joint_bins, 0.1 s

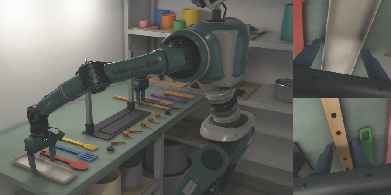R joints 75 34 -103 62 88 -66 30, 550 -271 23, -1 -1 -100, -1 -100 1, 38. L joints 81 60 -119 62 104 -55 0, 474 508 25, 1 0 -100, 0 100 0, 83. Torso joints 437. Base. Camera -462 1265 694, 50 -80 -33, -84 -54 0

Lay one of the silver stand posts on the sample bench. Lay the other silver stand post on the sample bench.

128 135 128 138 122 135 134 89 131 132 127 139 120 135 138 192 128 128 128 128
